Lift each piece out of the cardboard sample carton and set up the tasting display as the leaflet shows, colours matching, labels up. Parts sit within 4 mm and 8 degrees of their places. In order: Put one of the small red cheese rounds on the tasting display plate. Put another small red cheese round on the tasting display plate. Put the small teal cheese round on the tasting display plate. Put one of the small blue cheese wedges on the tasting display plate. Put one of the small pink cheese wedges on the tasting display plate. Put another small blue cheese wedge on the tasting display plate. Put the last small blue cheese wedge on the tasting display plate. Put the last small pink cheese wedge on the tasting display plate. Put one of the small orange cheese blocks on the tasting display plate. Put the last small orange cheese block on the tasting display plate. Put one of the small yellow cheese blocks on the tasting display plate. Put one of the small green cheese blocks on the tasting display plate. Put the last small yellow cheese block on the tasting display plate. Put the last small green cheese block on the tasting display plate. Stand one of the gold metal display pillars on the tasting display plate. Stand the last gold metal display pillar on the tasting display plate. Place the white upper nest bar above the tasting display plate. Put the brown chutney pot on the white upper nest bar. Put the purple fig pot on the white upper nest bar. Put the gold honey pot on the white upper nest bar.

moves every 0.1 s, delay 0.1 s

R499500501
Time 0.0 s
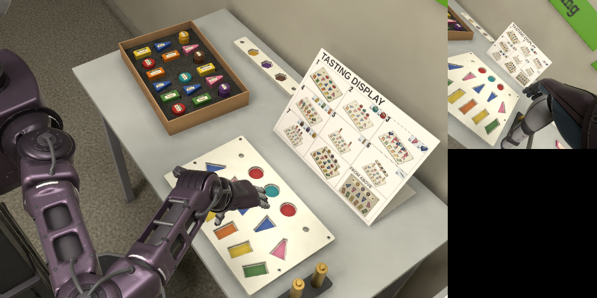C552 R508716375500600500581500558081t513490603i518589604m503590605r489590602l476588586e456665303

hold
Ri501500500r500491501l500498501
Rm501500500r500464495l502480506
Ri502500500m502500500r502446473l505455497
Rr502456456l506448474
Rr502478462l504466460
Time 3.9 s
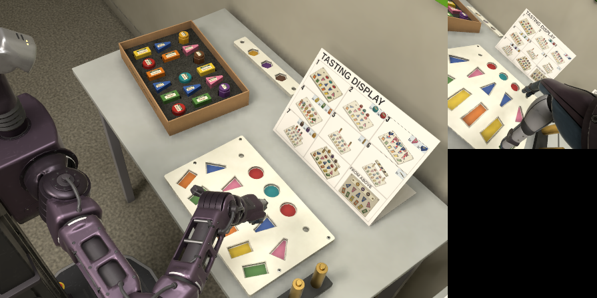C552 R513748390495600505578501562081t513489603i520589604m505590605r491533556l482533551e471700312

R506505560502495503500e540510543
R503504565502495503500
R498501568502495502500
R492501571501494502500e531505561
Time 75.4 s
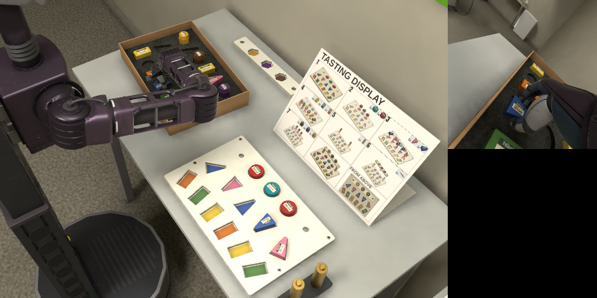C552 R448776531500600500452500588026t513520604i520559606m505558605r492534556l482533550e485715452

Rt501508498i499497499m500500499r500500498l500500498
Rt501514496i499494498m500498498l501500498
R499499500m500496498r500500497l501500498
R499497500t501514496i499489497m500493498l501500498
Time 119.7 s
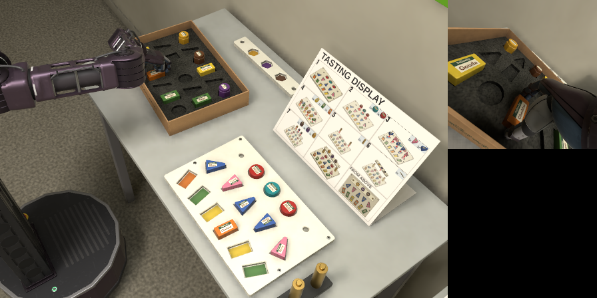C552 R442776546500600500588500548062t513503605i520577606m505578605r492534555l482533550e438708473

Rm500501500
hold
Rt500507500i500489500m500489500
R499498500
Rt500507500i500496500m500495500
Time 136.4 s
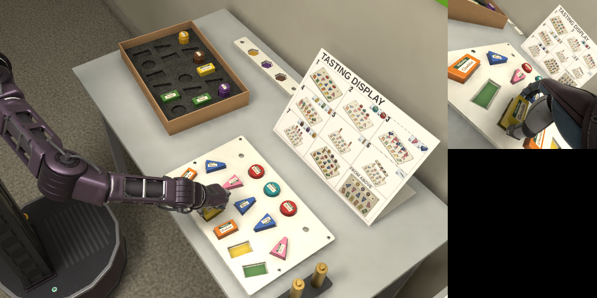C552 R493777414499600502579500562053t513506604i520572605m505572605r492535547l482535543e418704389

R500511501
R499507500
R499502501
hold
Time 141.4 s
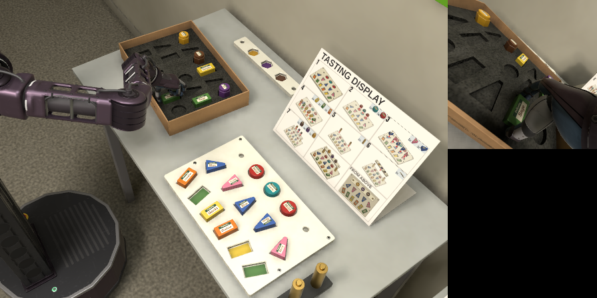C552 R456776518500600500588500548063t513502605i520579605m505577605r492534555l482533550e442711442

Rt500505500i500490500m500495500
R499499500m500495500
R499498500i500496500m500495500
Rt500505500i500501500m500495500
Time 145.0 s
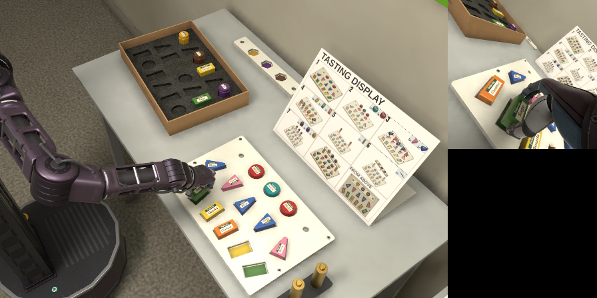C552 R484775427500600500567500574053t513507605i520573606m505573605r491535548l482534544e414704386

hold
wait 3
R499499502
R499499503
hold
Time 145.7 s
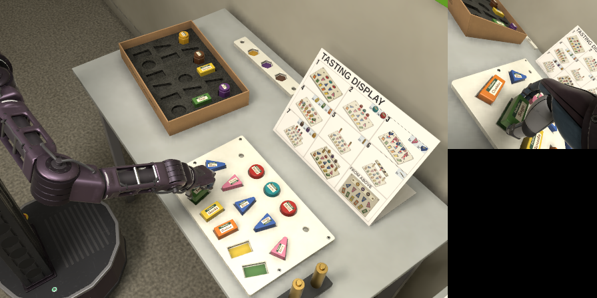C552 R484775427500600500567500574053t513507605i520573606m505573605r491535548l482534544e414704386

hold
hold
R500504501
R500510501499500501500
R500513501
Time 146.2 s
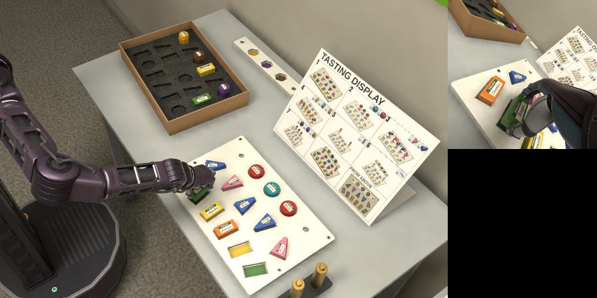C552 R484776428500600500567500574053t513507605i520573606m505573605r491535548l482534544e415704387

R500512501
R499507501
hold
hold
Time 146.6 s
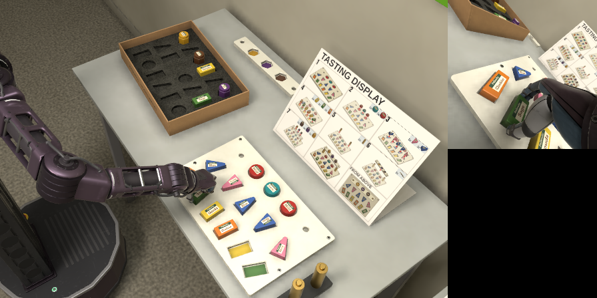C552 R484780428499600499567501574053t513507605i520572606m505572605r491535548l482534544e416705388

R499500501t501515499i500493500m500493499r500501499
R499499501t500505500i500498500m500498500r500501500
Rt500499500i500501500m500501500r500499500
R499497501t500497500i500503500m500503500r500499500
R499487501t500495500i500505500m500505500
R499475504t500492500i500509500m500508500r500500503l500500502
R499464512500502500500i500506500m500506500l500499502
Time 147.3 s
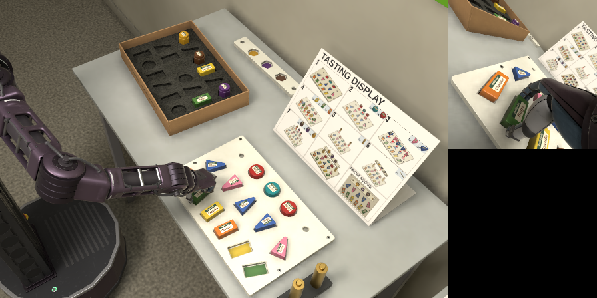C552 R484777428499600499567501574061t513502605i520577606m505576605r492534548l482534544e415704386

R499459523500503500500t500496500r500501504l499501504
R499468538500504500500r500500504l500499504
R500480549500504500500r500499504
R500491556500504500500t500501500l501499502
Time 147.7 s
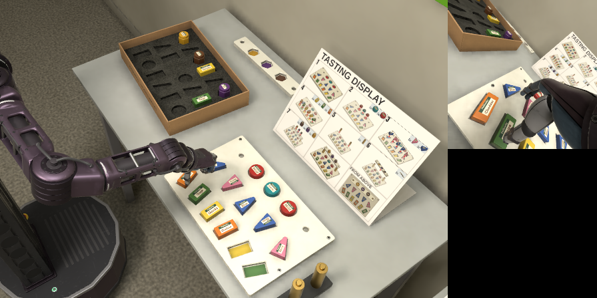C552 R484763439499600499570501571072t512497605i520581606m505581605r492534553l481533548e416702388

R500497556500504500500r500500502l501500501
R499500557500504500500
R499500557500504500500l500500501
R499499557501504499500
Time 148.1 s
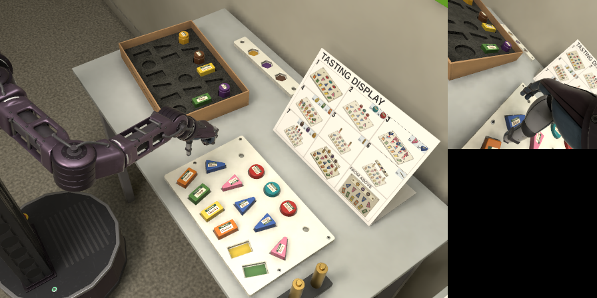C552 R484762459499600499574502567071t513498605i520581606m505581605r492534555l482533549e424703395

R499499556501504499500
R499500556500504500500
R500500556500504500500
R500500556500504499500
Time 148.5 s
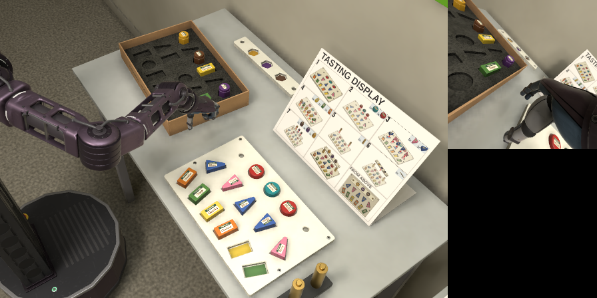C552 R484762482499600499578501563071t513498605i520581606m505581605r492534555l482533550e434704410

R499499556501504499500e518484550
R498499556501504499500e516483554
R500497556500504499500e510490553
R499500556500504500500
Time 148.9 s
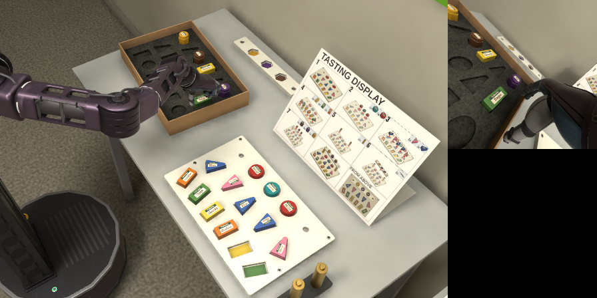C552 R484762506499600500581500559071t513498605i520581606m505581605r492534555l482533550e442700431

R499499556500504499500
R498500555500504499500
R499499555500504499500
R499500555501504499500
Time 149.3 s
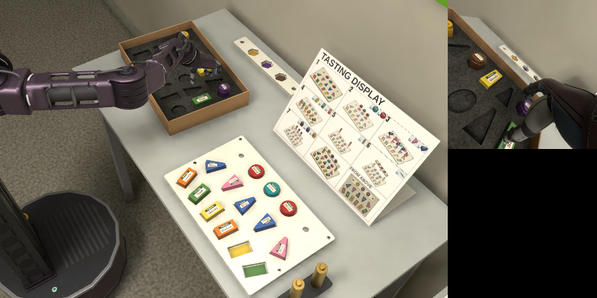C552 R484762528499600499584501554071t513498605i520581606m505581605r492534555l482533550e443702454

R499503551501504499500
R499508540501503499500
R499512527500502499500
R499512513
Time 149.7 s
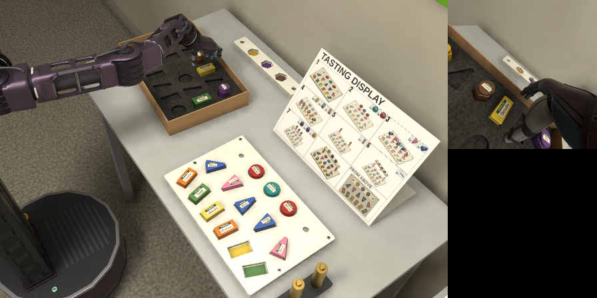C552 R484764549499600500587501549071t513498605i520581606m505581605r492534555l482533550e437706476

R499509504
hold
hold
hold
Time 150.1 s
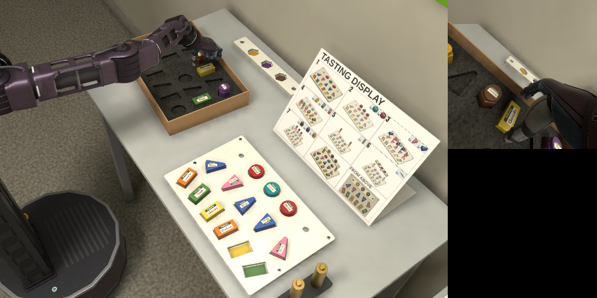C552 R484768552500600500587500549071t513498605i520581606m505581605r492534555l482533550e434710481

hold
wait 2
R499499499
hold
hold
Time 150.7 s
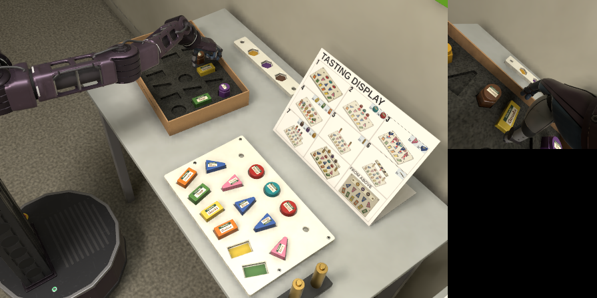C552 R485768552500600500587500549071t513498605i520581606m505581605r492534555l482533550e434709481

hold
R498511500i500499500
R498521500t500505501m500497500l500500499e496510506
R498522500t500502500i500498500m500498500l501500500
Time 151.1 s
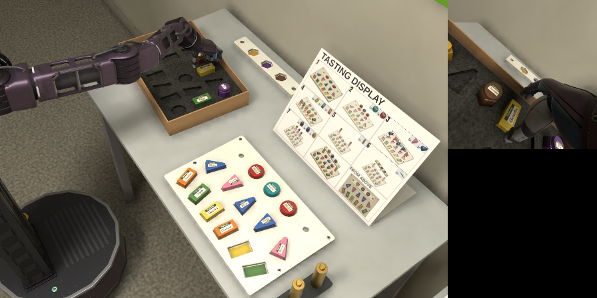C552 R484771552500600500587500549070t513498605i520581606m505581605r492534555l482533550e434710481

R498515500t500506501m500497500l500500499
R498508500t500499500m500499500l500500501
Rt500504500i500498500m500497500l500500499
Rt500496499i500501500m500501500l500500501
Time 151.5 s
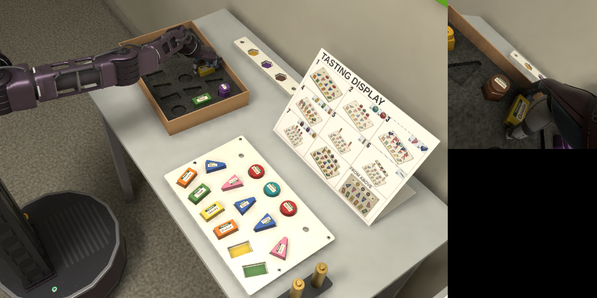C552 R484776552500600500587500549064t513502605i520579606m505578605r492534555l482533550e433714483

Rt500504500i500498500m500497500r500500499l500500499
Rt500497500i500501500m500502500r500499500l500500501
Rt500509500i500490500m500495500
R499498500m500495500r500500501
hold
Rt500495499i500504499m500495500
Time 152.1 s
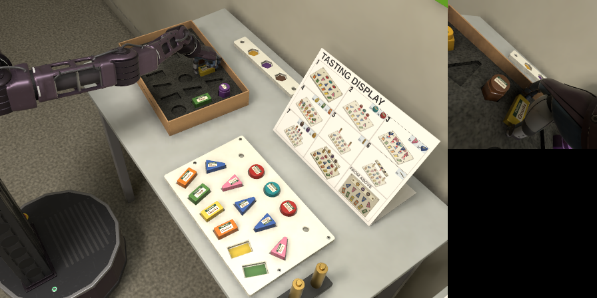C552 R484776552500600500587500549055t513506605i520573606m505575605r492533555l482533550e433714483

Rt500503500i500499500m500498500r500500499l501500499
Rt501512499i499495500m500495499r500500497l501500498
R498498500t501519499i499490500m500492499
R498496500t501517499m500491499l501500498
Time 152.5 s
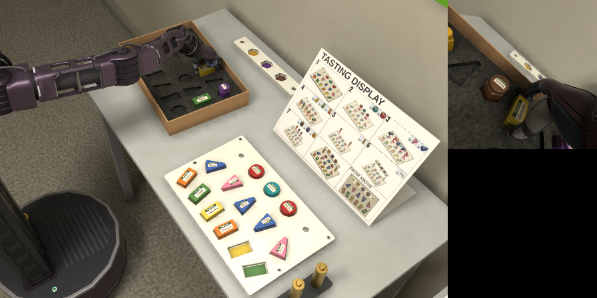C552 R485776552500600500587500549055t513506605i520573606m505573605r492534555l482533550e433714483

R498489500t501518498i500489499m500488498r500500498l501500498
R498480500r500500498
R497471494r500500498l500500498
R496465481500501500500i499491500r500500498l500500498
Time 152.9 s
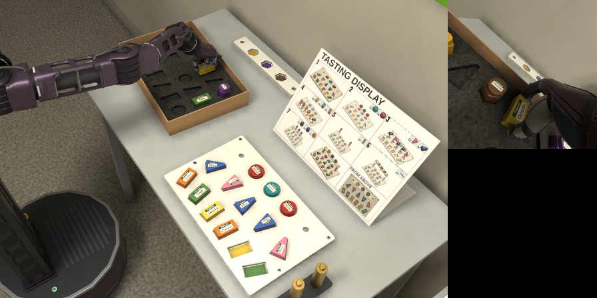C552 R484772552500600500587500549053t513506605i520572605m506572605r492534552l483533547e434711482

R495469466
R494481454500502500500i499492500m499491499r500500498l500500498e518478449
R494492448500502501500
R493498446500502501500
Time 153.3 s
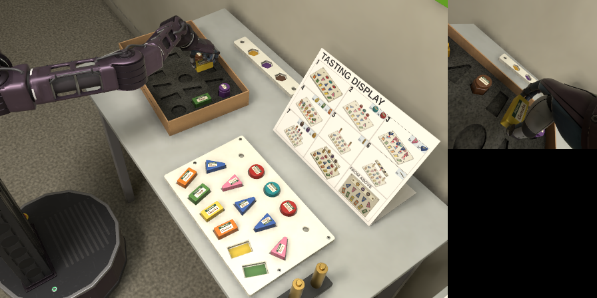C552 R483761540501600500588499547053t513506605i520572605m506572605r492533550l482533545e441702465

R492500446499502501500t500519498m500490498r500501499l500501499
R492500446499502501500
R493499446500502501500
R493500446r499501499l500501499e493497447
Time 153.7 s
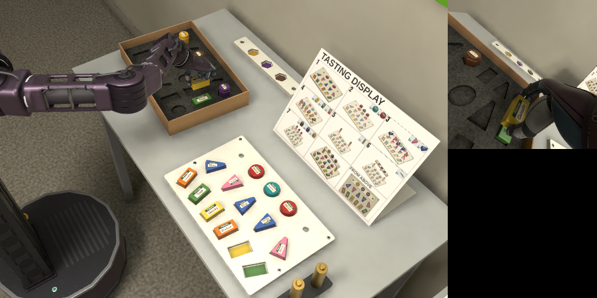C552 R480760515501600500590499544053t513506605i520572605m505572605r492534548l482534544e443700437

R492500445499502500500e490496450
R492500445499502500500
R493500446500502501500
R493500447500502501500r500501499l500501500
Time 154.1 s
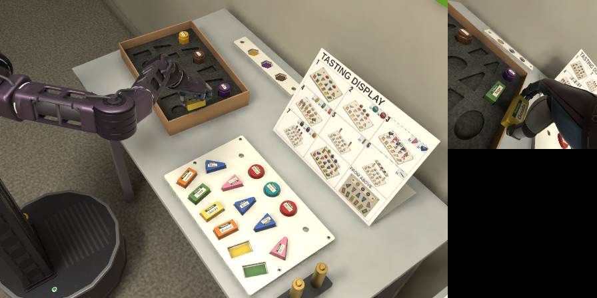C552 R478760492501600500591499542053t512506605i520572605m505572605r491535548l482535543e437699416

R493499446499502501500
R493499447499502500500
R493500446500502500500
R493500447500502500500
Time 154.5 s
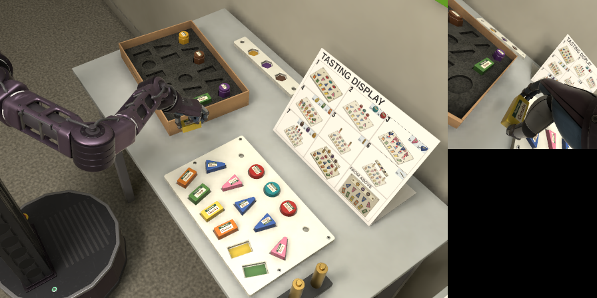C552 R476760470501600500592499539053t512506605i520572605m505572605r491536547l481535543e426701398

R493504448499502501500
R493510451499502501500
R495516461
R497520476500501500500
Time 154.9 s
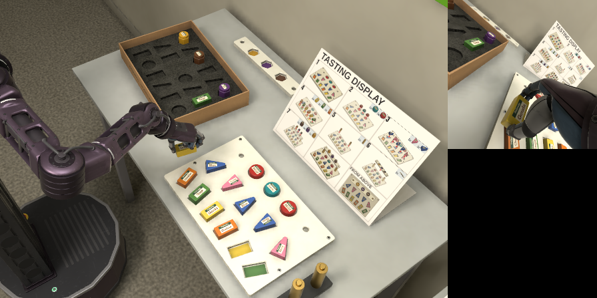C552 R473763449500600500593500537053t512506605i520572605m505572605r491536547l481535543e414703385

R498518490500501500500
R499510498
hold
hold
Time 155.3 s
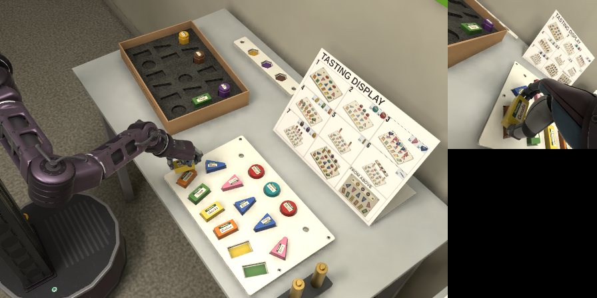C552 R473769445500600500593500536053t512506605i520572605m505572605r491536547l481535543e413703384

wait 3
R500499502
hold
hold
R500500501
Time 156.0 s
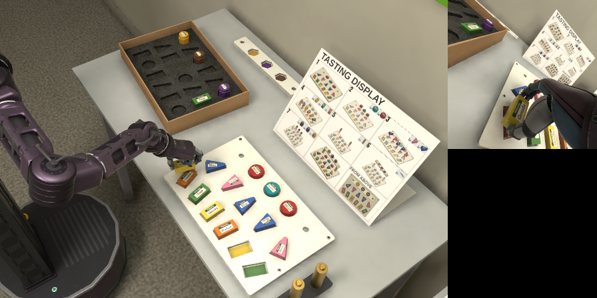C552 R473769445500600500593500536053t512506605i520572605m505572605r491536547l481535543e413703385

hold
hold
B500498500
B500492500
B500483500
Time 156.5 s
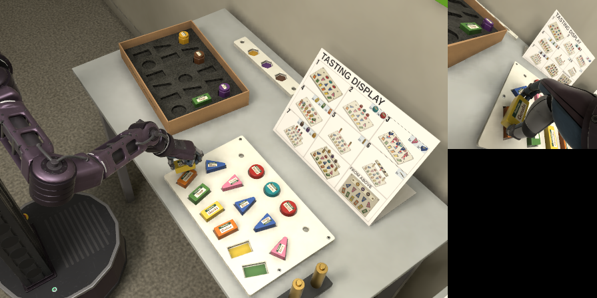C552 R473769445500600500593500536053t512506605i520572605m505572605r491536547l481535543e413703385

B500473500
B500464500
B500457500
B500452500
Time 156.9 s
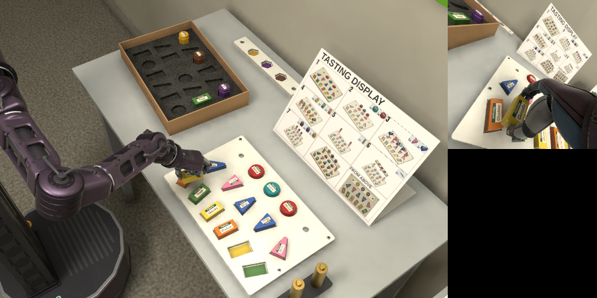C552 R481769432500600500593500536053t512506605i520572605m505572605r491536547l481535543e421703372

B500448500
B500445500
B500443500
B500443500
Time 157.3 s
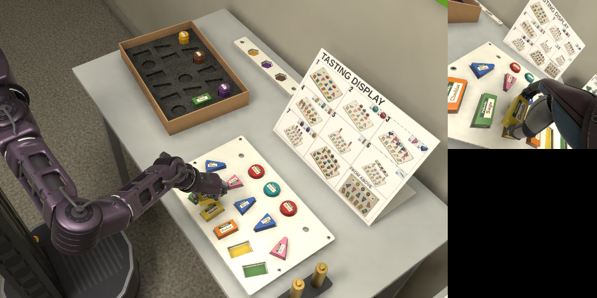C552 R492769416500600500593500536053t512506605i520572605m505572605r491536547l481535543e431703358

B500446500
B500449500
B500454500
B500461500
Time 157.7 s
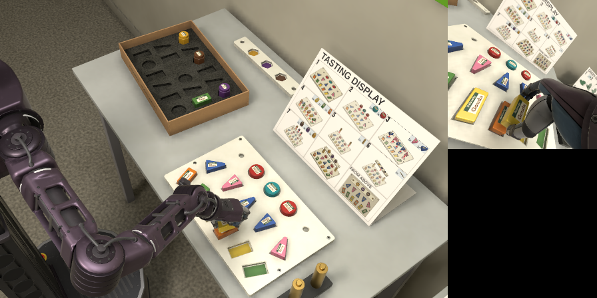C552 R506769395500600500593500536053t512506605i520572605m505572605r491536547l481535543e446703335

B500468500
B500477500
B500486500
hold
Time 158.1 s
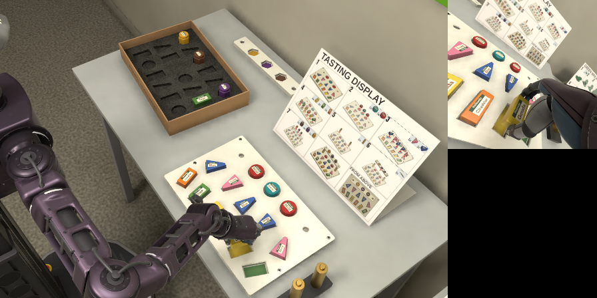C552 R512769386500600500593500536053t512506605i520572605m505572605r491536547l481535543e452703326

hold
hold
hold
hold
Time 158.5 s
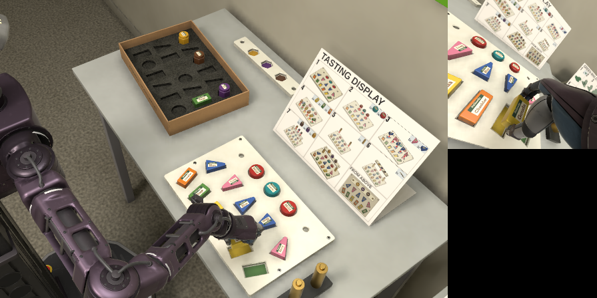C552 R512769387500600500593500536053t512506605i520572605m505572605r491536547l481535543e452703326

R499507499
R498513500
R498513500
R499509500
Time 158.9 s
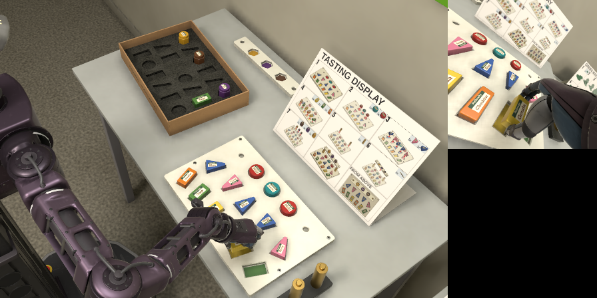C552 R512773386500600500593500536053t512506605i520572605m505572605r491536547l481535543e453704327

R499506501
R499506501
hold
hold
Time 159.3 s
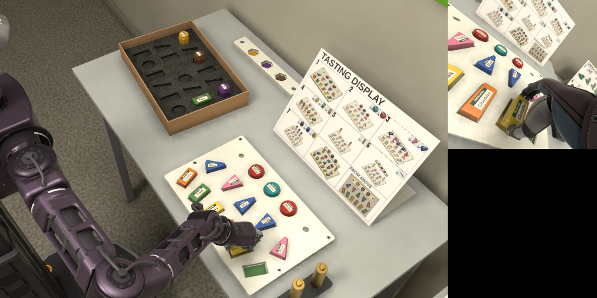C552 R512775386500600500593500536053t512506605i520572605m505572605r491536547l481535543e454704327

hold
R500502500501500500500
R500504500502500501500
R500503500
R500501501501500501500
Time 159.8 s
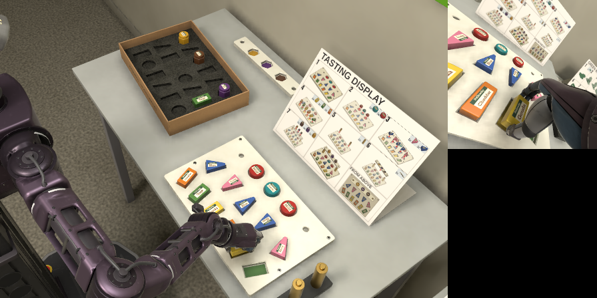C552 R512777386499600502593500536053t512506605i520572605m505572605r491536547l481535543e454704327

hold
hold
hold
R499502501
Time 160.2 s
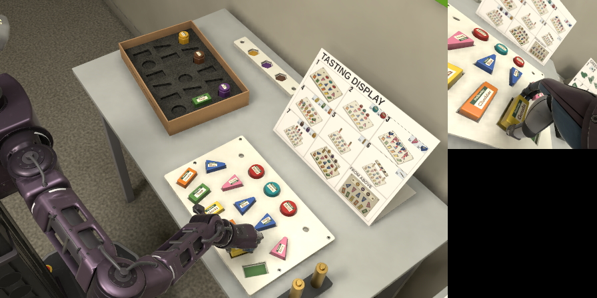C552 R512777386498600503593501536053t512506605i520572605m505572605r491536547l481535543e454704328

R499506501
R499509501
R499509501
R499506501
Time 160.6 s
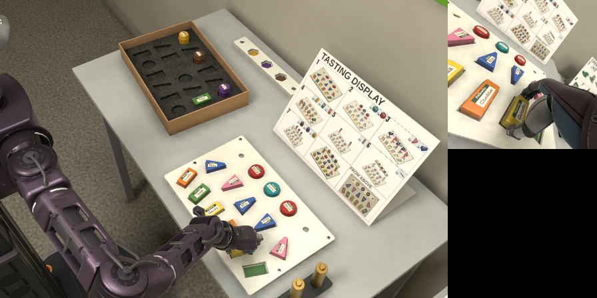C552 R512780386498600503593501536053t512506605i520572605m505572605r491536547l481535543e455704328

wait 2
Rt500514499i500494500m499493499
R499499501t500505500i500498500m500497500
Rt500499500i500501500m500501500
R500498501t500497500i500503500m500503500
R500488501t500495500i500505500m500505500
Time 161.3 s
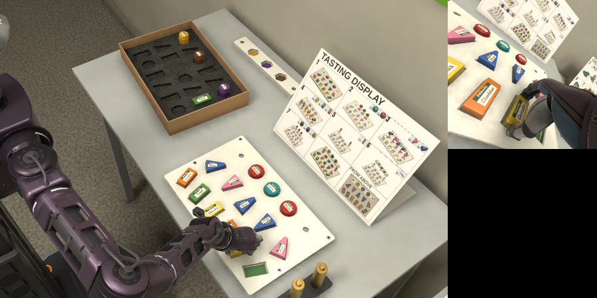C552 R512780386498600503593501536056t512504604i520573605m505573605r491536547l481535543e455704329

R499476503t500492500i500509500m500509500r500500503l501498502
R497464511t500494500i500506500m500507500r500499503l500499502
R494460521500499500500m500504500r500498506l500499504
R491468535r500500503l500499502
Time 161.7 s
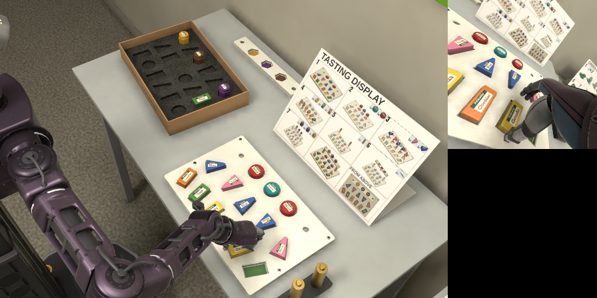C552 R511770389499600503593500536071t512497605i520581606m505581605r491535550l482534545e453703327

R489481546499498500500r500500503l501498503
R488491553r500500502l501499503
R488497554500498500500e532497533
R487500554r500500502e531496538
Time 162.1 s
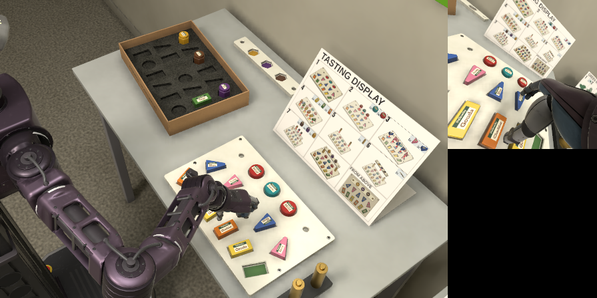C552 R507762407498600502593501538072t512497604i520581606m505581605r492534554l482533549e464702337

R487499554500498499500l500500501
R487500554r500500501
R487500554499498500500
R487500554
